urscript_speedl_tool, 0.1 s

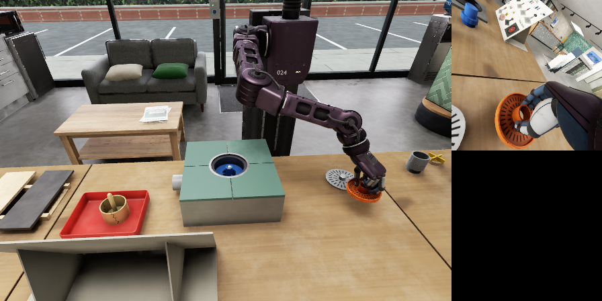R 392 486 513, 0 100 0, 71 0 -70, 24, tips 13 21 104, 19 57 105, 5 57 105, -8 36 47, -18 35 42. Base. Camera 567, -1 57 82, 100 1 0

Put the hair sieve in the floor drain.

speedl(in_tool([-0.076, -0.108, -0.094, 0.00, 0.00, 0.00]), a=5)
rq_move(226)
set_thumb([0.000, 0.000, 0.000])
set_index([0.000, 0.000, 0.000])
set_middle([0.000, 0.000, 0.000])
set_ring([0.000, 0.000, 0.000])
set_little([0.000, 0.000, 0.000])
set_base([0.000, 0.000, 0.00])
